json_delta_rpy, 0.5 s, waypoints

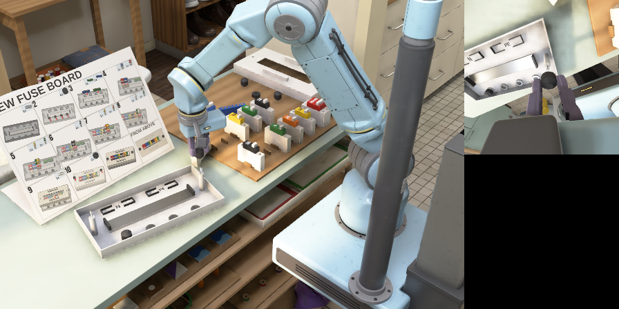R 433 210 128, 1 0 -100, -33 -94 0, 22. Base. Camera -423 960 948, 56 -58 -59, -72 -69 -1

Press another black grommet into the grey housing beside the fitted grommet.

{"arm": {"position": {"x": -23.5, "y": 165.2, "z": -13.9}, "rotation": {"roll": 0.1, "pitch": 0.0, "yaw": 5.4}, "grip": 0.00}, "base": {"forward": 0.0, "left": 0.1, "turn_left": 0.0}}
